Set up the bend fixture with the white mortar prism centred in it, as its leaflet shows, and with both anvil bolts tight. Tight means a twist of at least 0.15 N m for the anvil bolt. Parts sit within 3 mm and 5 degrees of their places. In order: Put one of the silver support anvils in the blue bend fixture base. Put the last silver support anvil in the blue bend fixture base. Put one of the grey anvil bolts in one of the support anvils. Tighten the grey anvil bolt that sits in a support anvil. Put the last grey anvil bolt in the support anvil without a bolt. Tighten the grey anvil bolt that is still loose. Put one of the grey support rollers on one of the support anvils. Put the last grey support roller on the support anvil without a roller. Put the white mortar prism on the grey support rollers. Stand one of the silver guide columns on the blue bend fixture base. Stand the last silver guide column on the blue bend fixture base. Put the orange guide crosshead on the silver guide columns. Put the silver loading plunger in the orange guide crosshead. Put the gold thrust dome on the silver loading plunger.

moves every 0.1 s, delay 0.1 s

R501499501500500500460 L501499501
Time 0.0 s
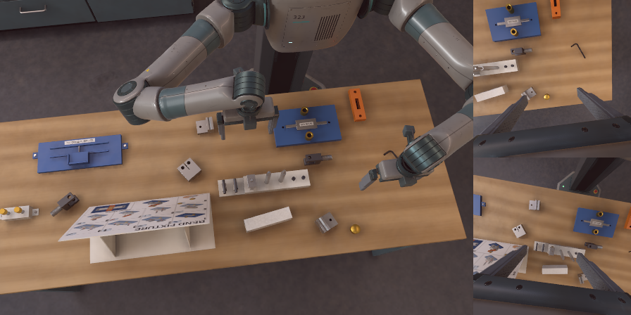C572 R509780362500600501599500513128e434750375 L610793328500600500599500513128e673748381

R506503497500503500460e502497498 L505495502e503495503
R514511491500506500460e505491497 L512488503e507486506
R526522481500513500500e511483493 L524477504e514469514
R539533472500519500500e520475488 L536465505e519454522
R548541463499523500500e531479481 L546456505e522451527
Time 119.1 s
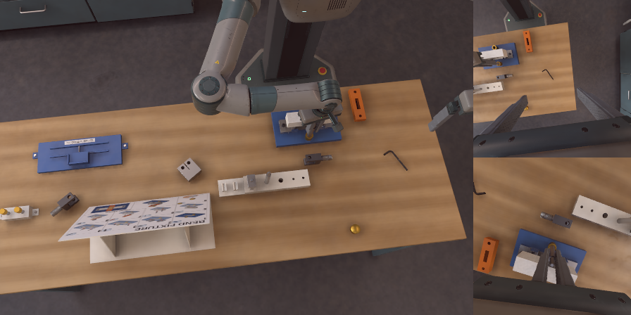C572 R567832386501600499405500470015e482762387 L653763361500600500599500512128e699719429

hold
hold
hold
hold
R499485501
R499471501
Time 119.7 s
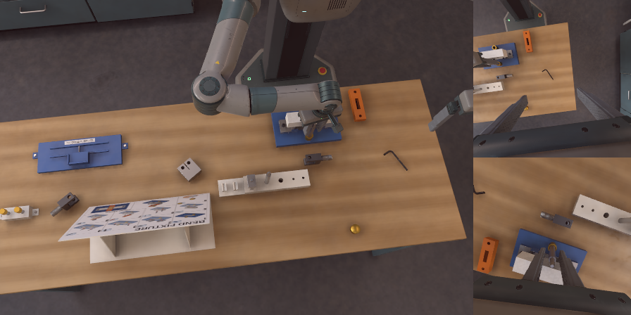C572 R567833386501600500405501470036e482762387 L653763361500600500599500512128e699719429

R498454500
R497446500
R491443498
R482446495e485467508
R463456487
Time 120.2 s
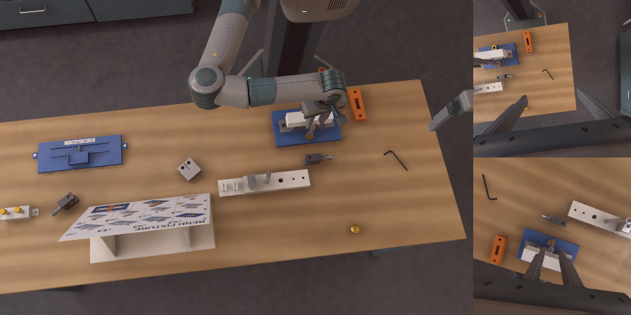C572 R565815385501600500405501470036e481753387 L653763361500600500599500512128e699719429

R444467478500500500500
R430478470
R425485463
R426491456
R431497448
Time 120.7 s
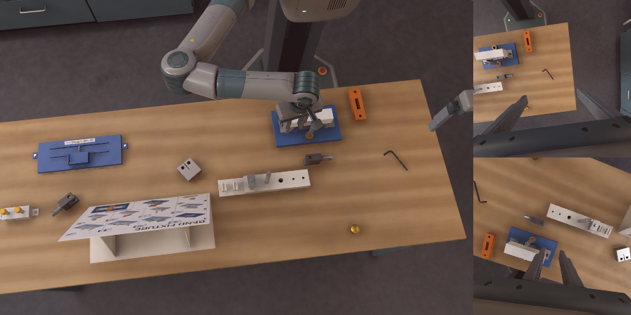C572 R543803375501600500405501470036e463747396 L653763361500600500599500512128e699719429

R443508441
R459521437499500501500e496514501
R480537441e511517491
R498548449
R508548464
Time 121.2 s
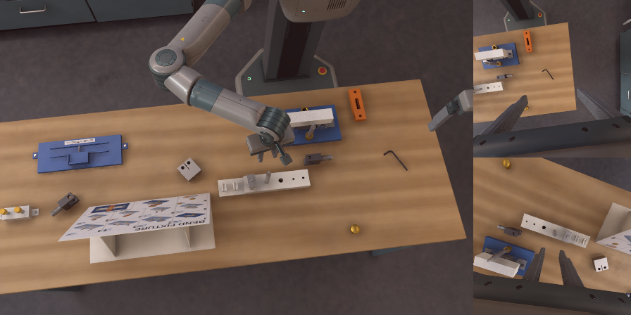C572 R525810351501600501405502470036e455751400 L653763361500600500599500512128e699719429

R510540478
R508525489
hold
hold
hold
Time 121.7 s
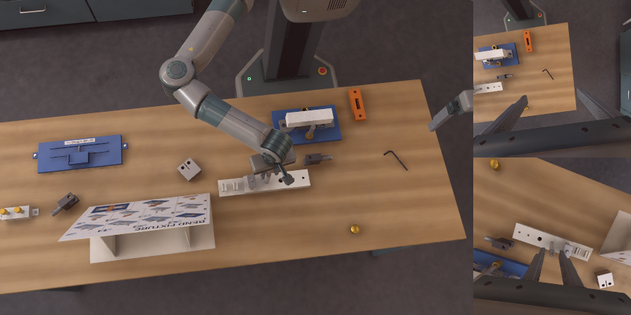C572 R527822343501600500405501470036e460758396 L653763361500600500599500512128e699719429

R501500501
hold
hold
hold
R501499502
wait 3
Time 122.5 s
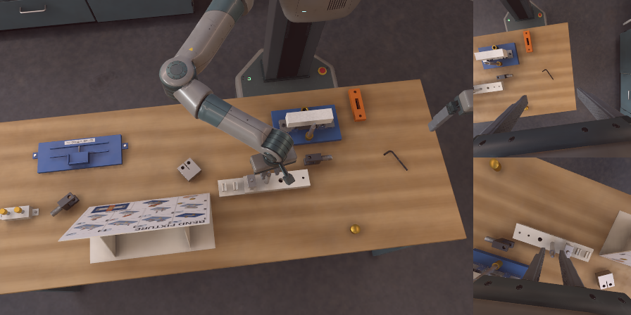C572 R528823344501600500405500470036e461758396 L653763361500600500599500512128e699719429

hold
R500506501
R499514501
R499521501
R499522502
R500519502
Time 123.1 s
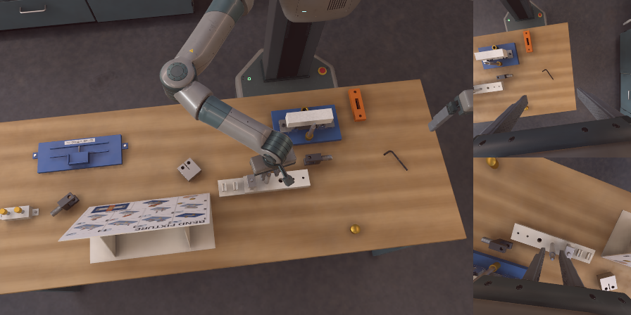C572 R528827343500600500405500470036e461760396 L653763361500600500599500512128e699719429

R500514501
R500508501
hold
hold
hold
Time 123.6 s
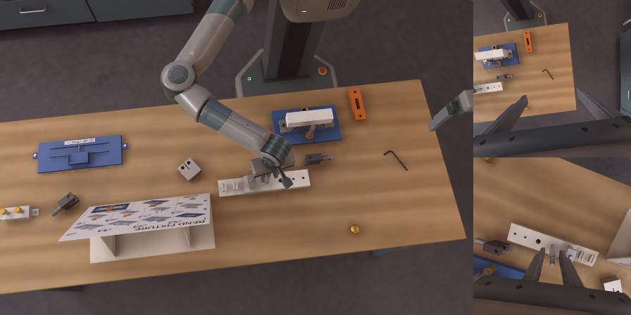C572 R527832344501600500405500470036e460763396 L653763361500600500599500512128e699719429

R500499501500500500464
hold
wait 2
R501498501
R501496501
R501493501
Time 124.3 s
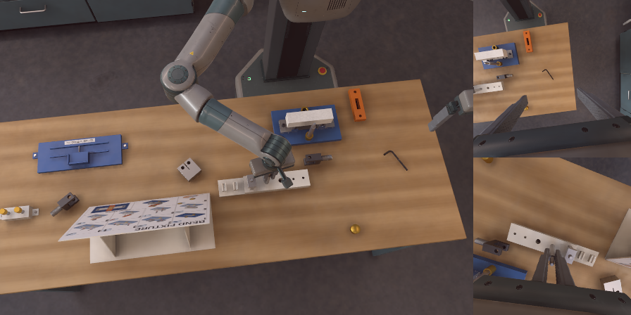C572 R527832344500600500405500470015e460763396 L653763361500600500599500512128e699719429

R500487502
R500481502
R500477502
R500476501
R500482500
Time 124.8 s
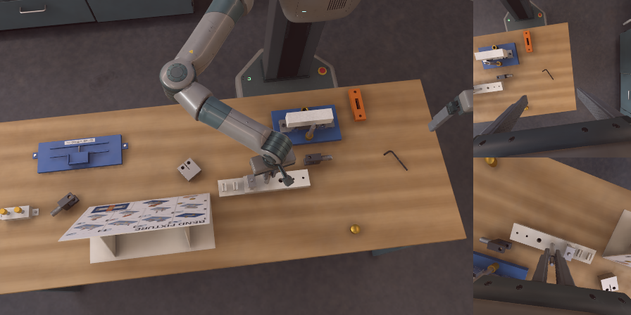C572 R527827344500600500405500470015e460761396 L653763361500600500599500512128e699719429

hold
hold
hold
hold
R500487504
R501475510
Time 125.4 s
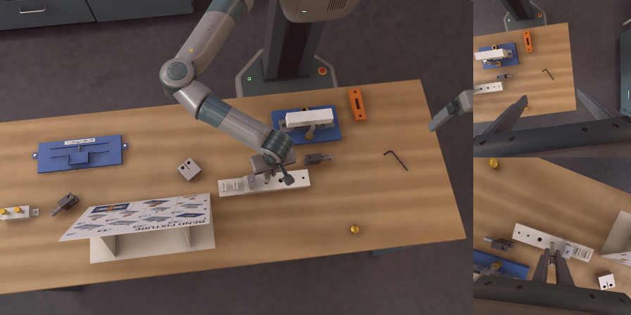C572 R527824343501600500405500470015e461759396 L653763361500600500599500512128e699719429

R505463526
R508458545
R511456560e487477510
R511455567e487474511
R512455570
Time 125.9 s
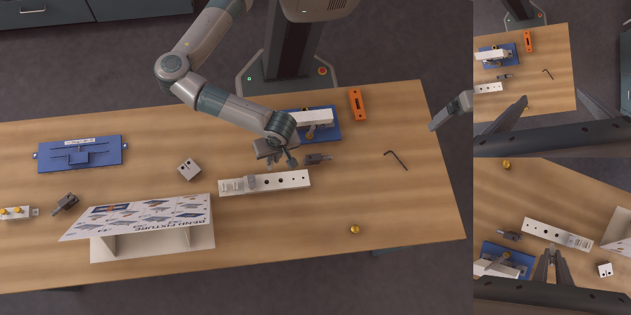C572 R529812354500600499405500470015e457753399 L653763361500600501599500512128e699719429

R514457571
R519463572
R524469572
R529478574
R533487574
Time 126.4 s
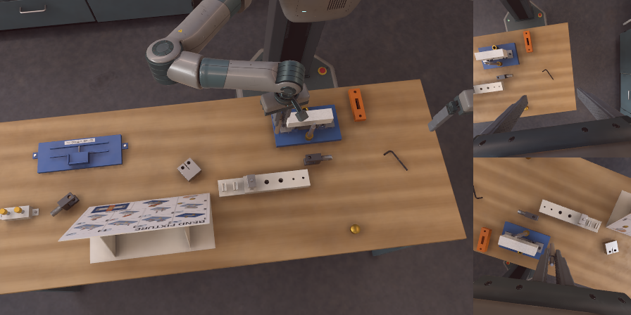C572 R535797379501600498405500470015e454743402 L653763361500600501599500512128e699719429

R539502570e534484483
R544517562
R546536547
R546550531
R541557516
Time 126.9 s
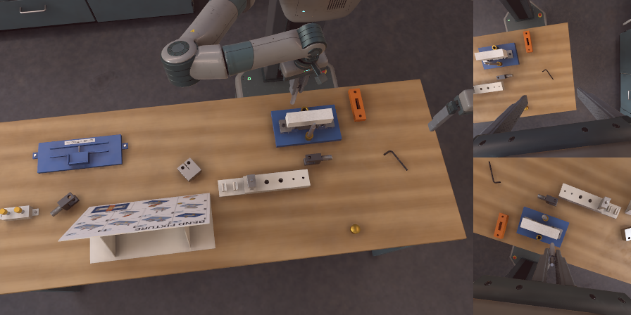C572 R550798407500600499405500470015e468738395 L653763362500600500599500512128e699719429

R535556507
R525546502
R515534501
R507520501
hold
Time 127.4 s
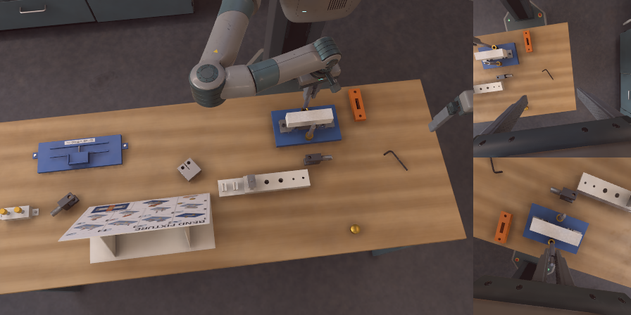C572 R563818411500600500405500470015e483750387 L653763361500600501599500512128e699719429

hold
R500500501
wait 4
R499499501
hold
hold
R498501500
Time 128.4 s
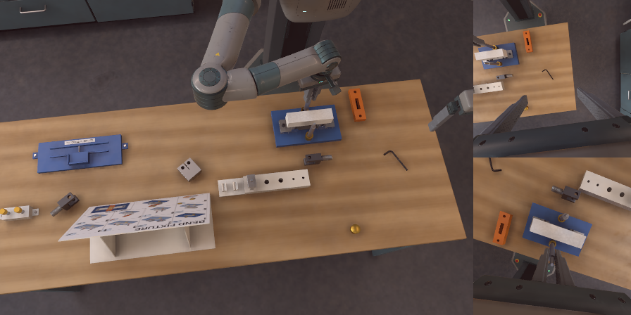C572 R564821411500600500405500470015e483752387 L653763361500600500599500512128e699719429

R498503500
R498505500
R499505500
R499505501
R500504501
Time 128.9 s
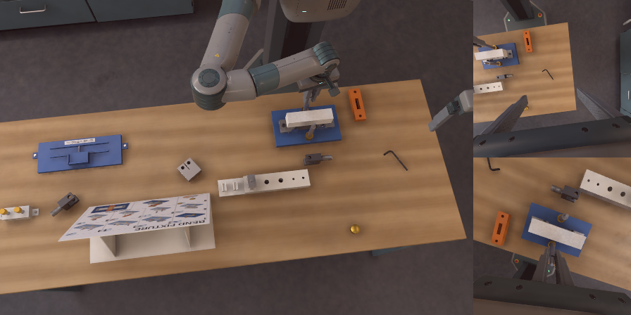C572 R564822410500600500405500470015e483753387 L653763361500600500599500512128e699719429

R500503501
hold
hold
hold
hold
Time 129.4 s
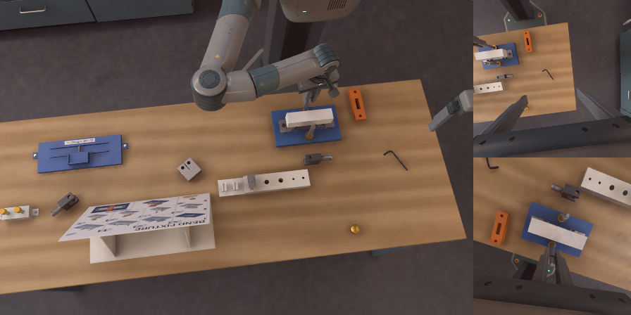C572 R564824410500600500405500470015e483755387 L653763361500600500599500512128e699719429

R499505500
R499512500
R499517499e500511500
R499519499e500511500
R499516500
R499513500
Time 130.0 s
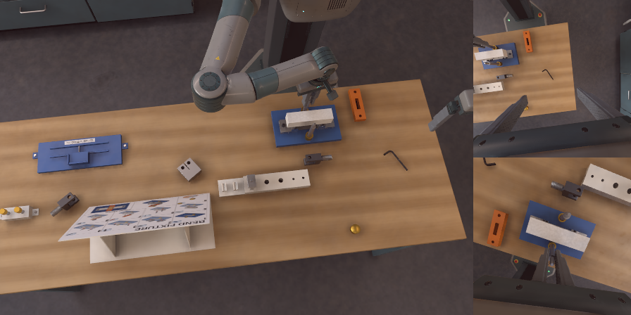C572 R564828410501600501405501470015e482757387 L653763361500600500599500512128e699719429

R499508500
R499504500499500500521
hold
hold
hold
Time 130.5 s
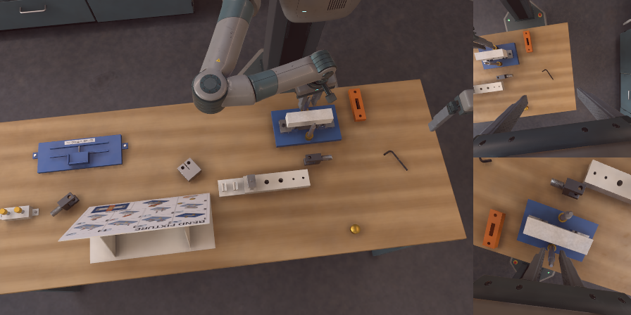C572 R564832410501600500405501470036e482760387 L653763361500600500599500512128e698719429

hold
hold
R499486501
R499472501
R500455500
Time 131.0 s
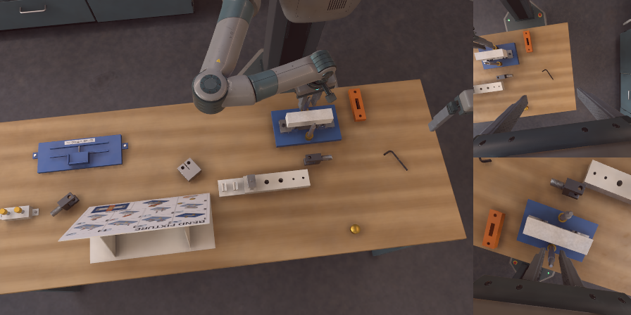C572 R564832410501600500405501470036e482759387 L653763361500600500599500512128e698719429

R502446501
R512441503500501500500
R526445507500503500500e529459497
R544471510500505501500e551474490
R560502512500506501526e568493486
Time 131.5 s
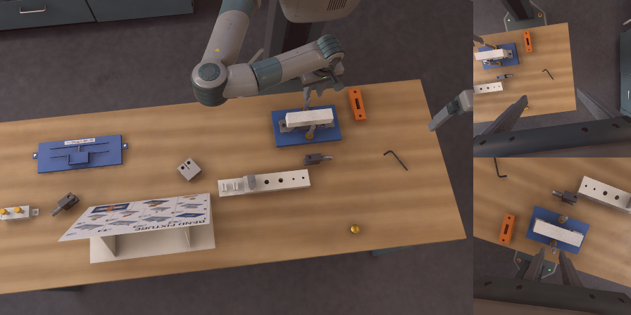C572 R566812411501600500404501471036e485746387 L653763361500600500599500512128e698719429

R568531513500507500500
R570547514500507500500
R569554515500508499500
R567557515500508499500
R564556515499507499500
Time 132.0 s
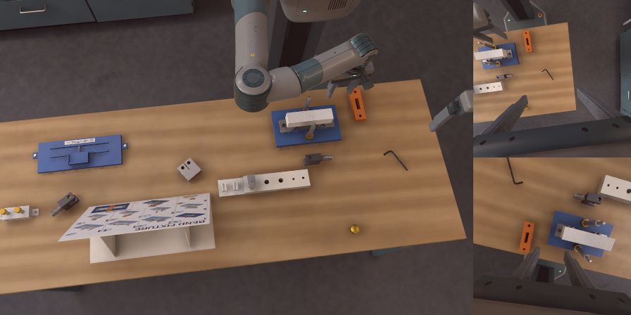C572 R592820415499600500402499480062e515749382 L653763361500600501599500512128e699719429

R558553513499507499500
R545545510499505499500
R530537506
R515524503
hold
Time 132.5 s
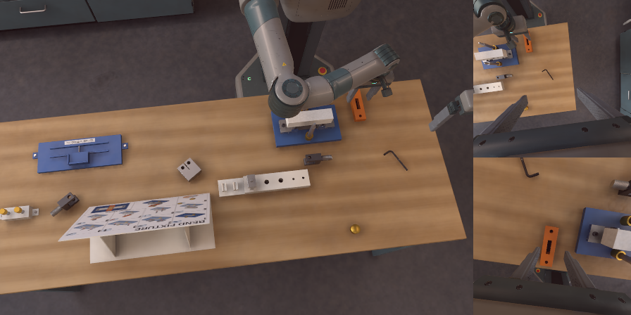C572 R612839420499600500401499488062e538763384 L653763361500600500599500512128e699719429

R501504501
hold
hold
R499507500500501499500
R499514500
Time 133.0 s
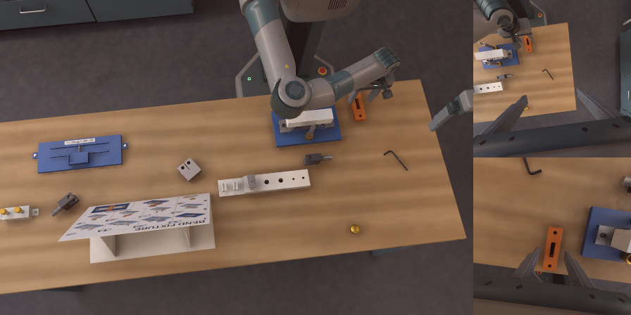C572 R615844420500600499401500488062e539765385 L653763361500600500599500512128e699719429

R499521500
R499522500
R499520501
R499515501
hold
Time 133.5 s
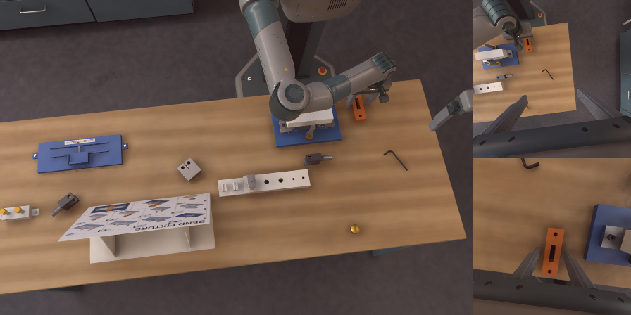C572 R615851420500600500401500489062e539770385 L653763361500600500599500512128e699719429

R499504501
hold
hold
hold
R499499501500500500460
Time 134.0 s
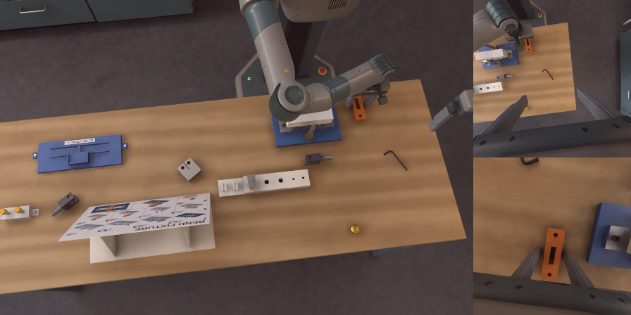C572 R615853420501600500401501489062e539772385 L653763361500600500599500512128e699719429

R499499501500500500460
R499499501500500500460
R499499501500500500490
R499497501500500500490
R499493501500500500490
R499486501e500490499
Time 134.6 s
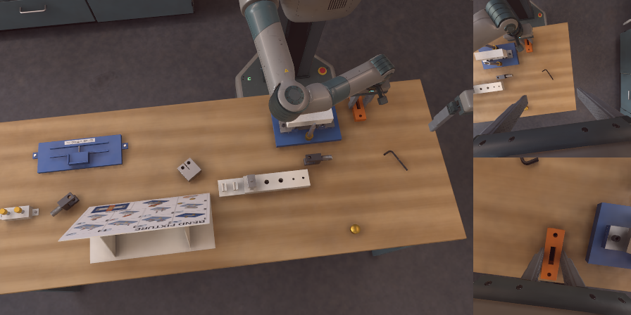C572 R615853420501600500401501489040e539772385 L653763361500600500599500512128e699719429

R499477501e499482498
R499475501e501482499
R499479501
hold
hold
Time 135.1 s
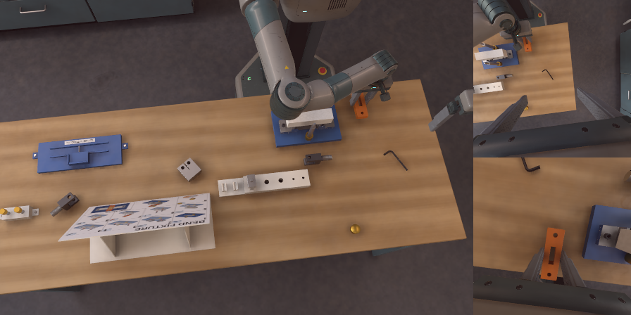C572 R615847420501600500401500489040e539767385 L653763361500600500599500512128e699719429

hold
hold
R491489498
R481479494
R466465488
R455454484
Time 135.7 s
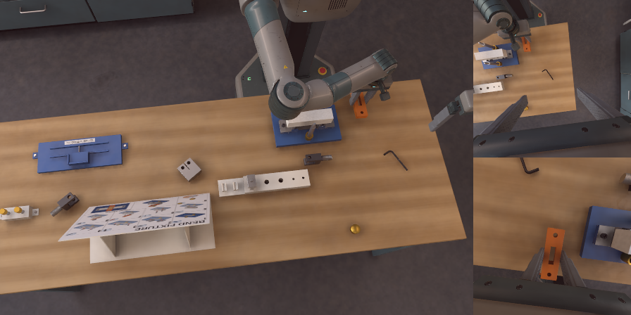C572 R613844419501600500401500489040e537765384 L653763361500600500599500512128e699719429

R448447480
R445443478
R443442476
R442441476499499501500
R440442476
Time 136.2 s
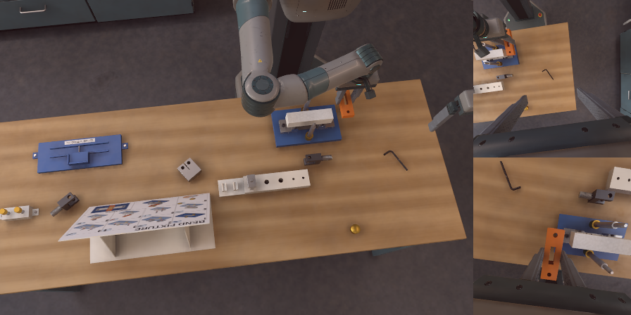C572 R594825411501600500401501489040e514752382 L653763361500600500599500512128e699719429

R439446477
R441467478e433483515
R447491479e440500514
R461512484e457514509
R476519490e474516505
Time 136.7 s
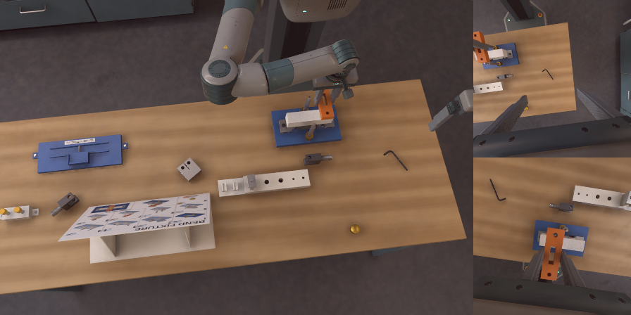C572 R571809401501600499401501488040e488743387 L653763362500600500599500512128e699719429

R489515496e489511502
hold
hold
hold
hold
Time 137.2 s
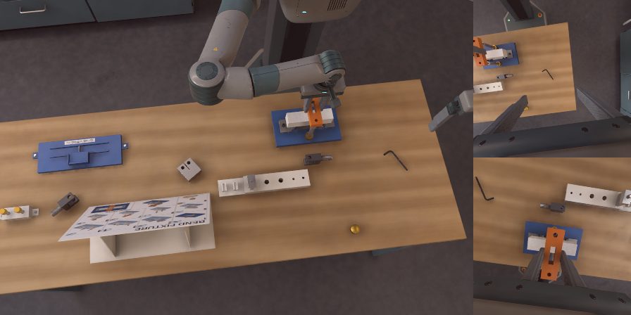C572 R565815398500600499401500488040e482747388 L653763361500600501599500512128e699719429

hold
R499500500
R498502500
R498504500
R498504500500499499500
R499504501
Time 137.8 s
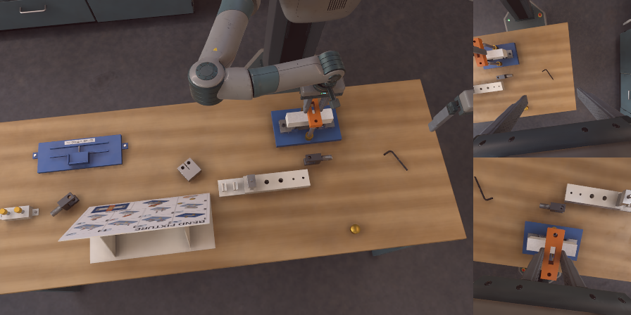C572 R565816398500600499401500488040e481748388 L653763361500600500599500512128e699719429

R499504501
R499502501500500500500
R499500501
hold
hold
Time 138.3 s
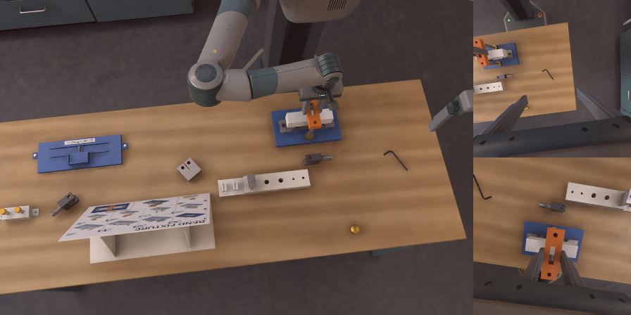C572 R565819398501600499401501488040e481749388 L653763361500600500599500512128e699719429

R499504502
R499510502
R499513502
R499511501
R499506501
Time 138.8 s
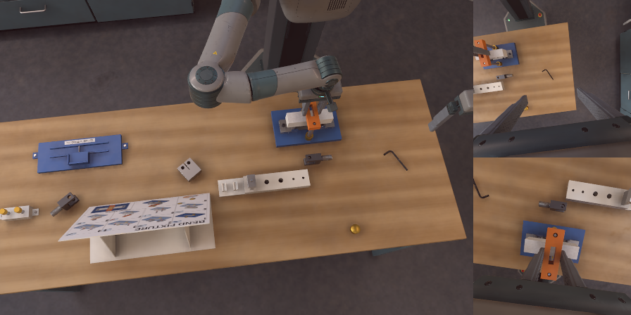C572 R565822398501600499401501488040e481751388 L653763361500600500599500512128e699719429

R499504501500500500522
hold
hold
hold
hold
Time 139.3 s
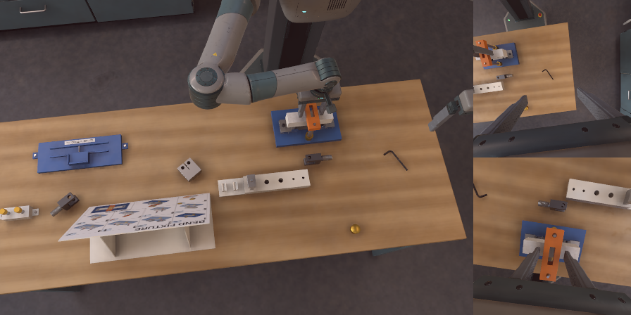C572 R565824398501600499401501488062e481753388 L653763361500600500599500512128e699719429

hold
R500487501
R500474500
R499458499
R496452495
R484463482
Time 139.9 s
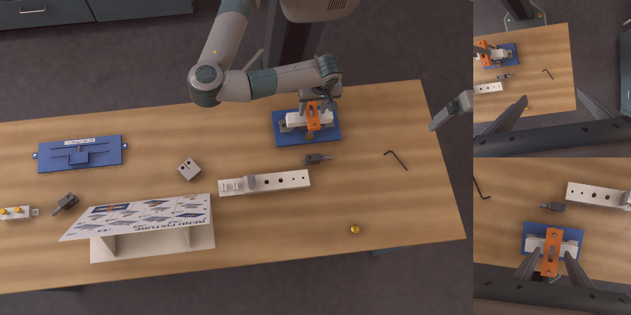C572 R565818398501600499401501488062e481749388 L653763361500600500599500512128e698719429

R469482467e469494513
R457502455e459507516
R449514448500500500482
R446520445
R444523444
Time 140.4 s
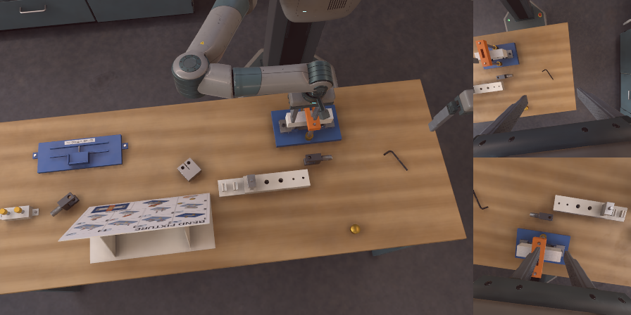C572 R554811385501600500401501488060e469747393 L653763361500600500599500512128e699719429

R445523444
R446524444
R446524443499501501500
R446524442
R447524444e490513506
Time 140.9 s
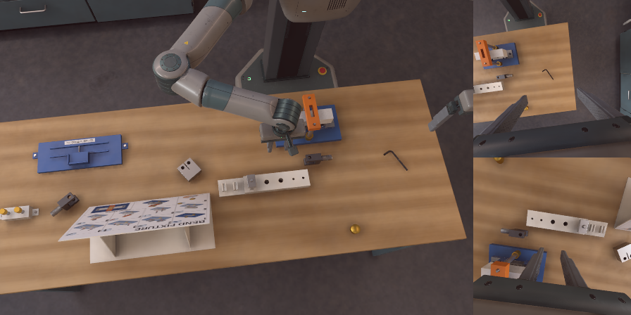C572 R533820362501600500401501488044e456754399 L653763361500600500599500512128e699719429

R452523448e495511503
R463521460e499508501
R475520474
R487513486
R494506494
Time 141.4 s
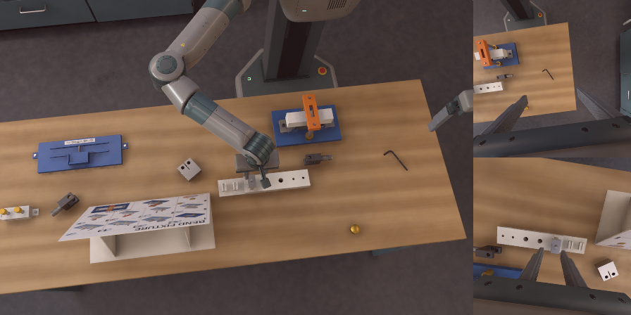C572 R515830343501600500401501489044e453759401 L653763361500600500599500512128e699719429

hold
hold
hold
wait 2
R501499501
R502499501
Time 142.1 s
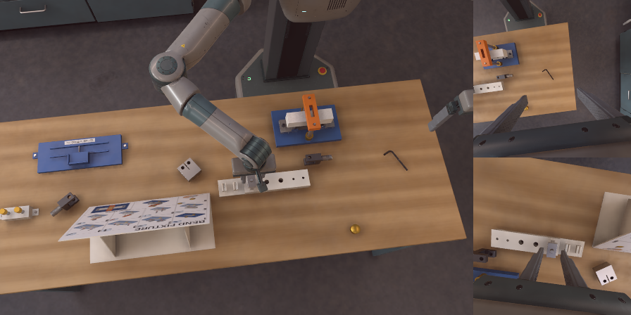C572 R514832342500600499401500489044e453760401 L653763361500600500599500512128e699719429

hold
hold
hold
hold
R500506502500499500500
R499514503
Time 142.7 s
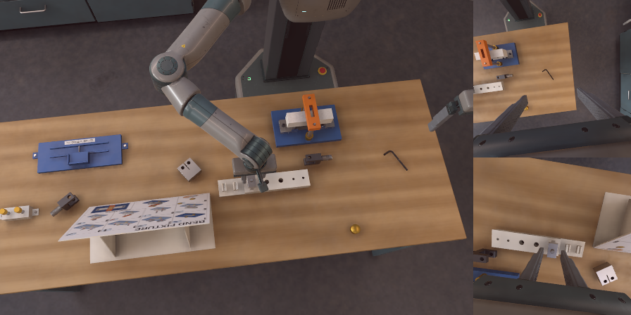C572 R514832342500600499401500489044e453760401 L653763361500600500599500512128e699719429

R499521503
R499522503
R500519501
R500513501500500500500
R500508501
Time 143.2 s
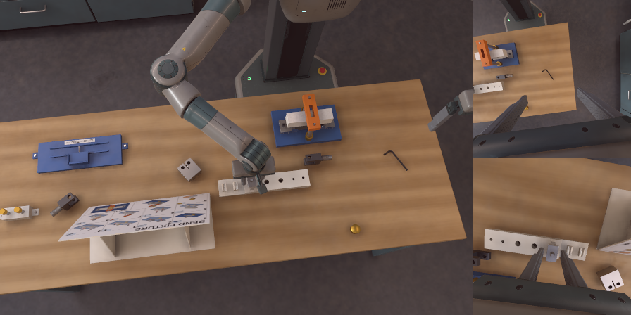C572 R514839342500600499401500488044e453763401 L653763361500600500599500512128e699719429

R500503501
hold
hold
R500499501500500500460
R500499501500500500460
R500499501500500500465
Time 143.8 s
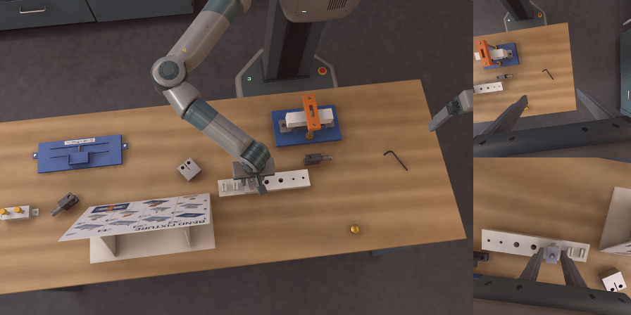C572 R514841342500600500401500488044e453764401 L653763361500600500599500512128e699719429

hold
R500497501
R500495501
R500490501
R500483502
R500478502
R500475502
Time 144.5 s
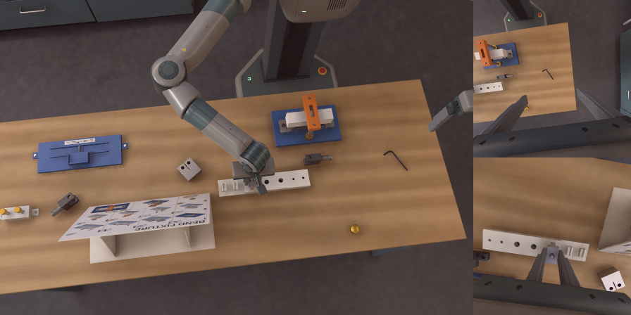C572 R514840342500600500401500488027e453763401 L653763361500600501599500512128e699719429

R499478502
hold
hold
hold
hold
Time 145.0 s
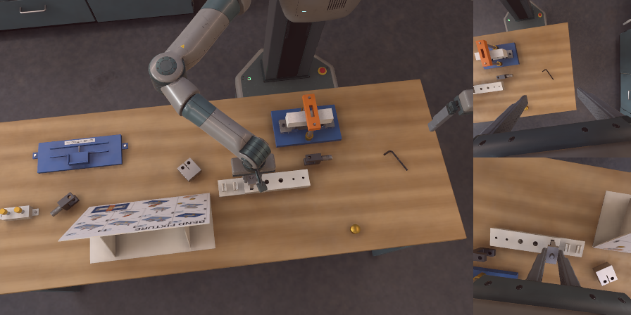C572 R513832342500600500401500488027e452760402 L653763361500600500599500512128e699719429

R504486504
R509475509
R521465522
R534462536
R545462548
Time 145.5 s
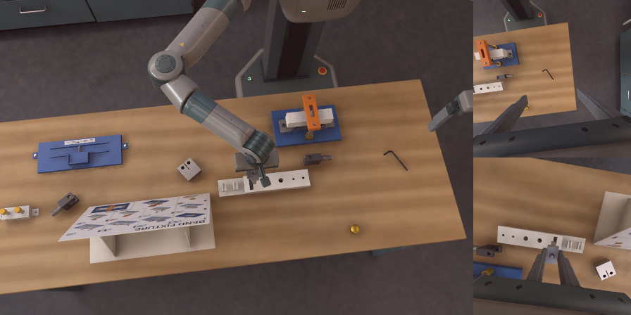C572 R517826346500600499401500488027e452758402 L653763361500600501599500512128e699719429

R551462554501500500500e515479491
R553462557e519478489
R554462557e524475487
R555463558
R555464559
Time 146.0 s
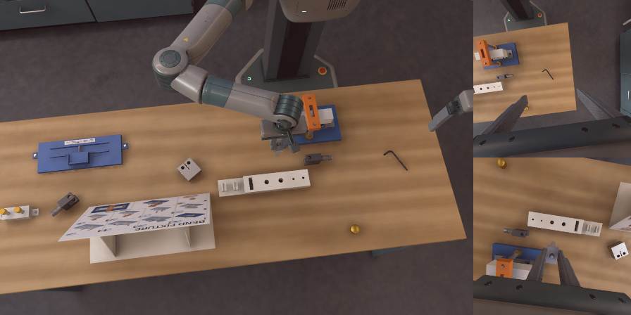C572 R536811366500600499401500488027e457750399 L653763361500600501599500512128e699719429

R555464560
R555467560
R553478558501501500500
R548493553
R536507541
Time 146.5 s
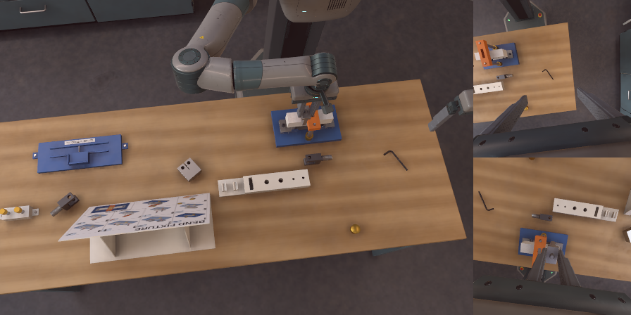C572 R558800389500600500401500488027e472740393 L653763361500600501599500512128e699719429

R523515527
R512513514501500499500
hold
hold
hold
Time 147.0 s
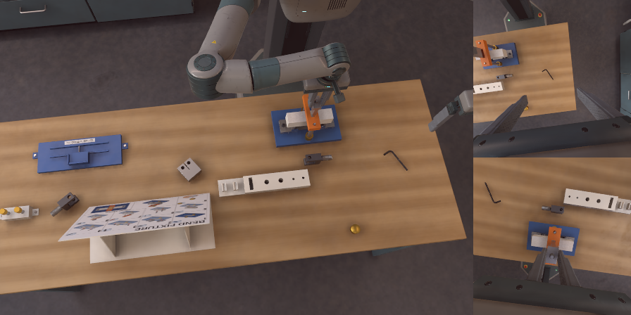C572 R566804398500600501401500489027e482740389 L653763361500600501599500512128e699719429

hold
hold
hold
R499499501
R498499501
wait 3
